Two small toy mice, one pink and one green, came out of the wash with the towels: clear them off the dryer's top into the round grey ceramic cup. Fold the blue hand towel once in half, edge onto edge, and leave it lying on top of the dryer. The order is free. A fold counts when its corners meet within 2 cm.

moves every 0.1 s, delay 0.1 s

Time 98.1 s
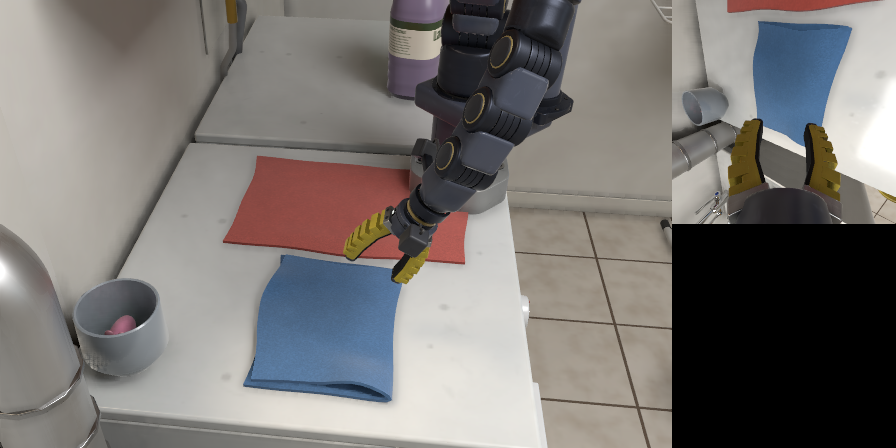C538 R514638409454587519587548490046e554553420

hold
hold
hold
hold
hold
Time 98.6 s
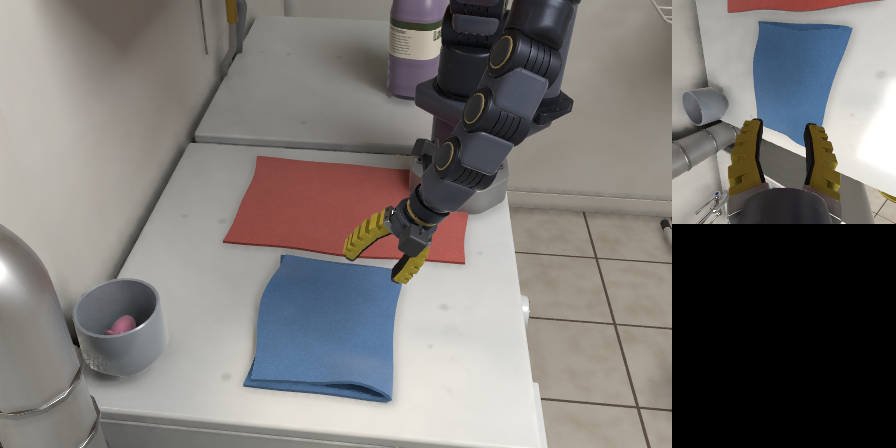C538 R514638409454587519587548490046e554553420

done
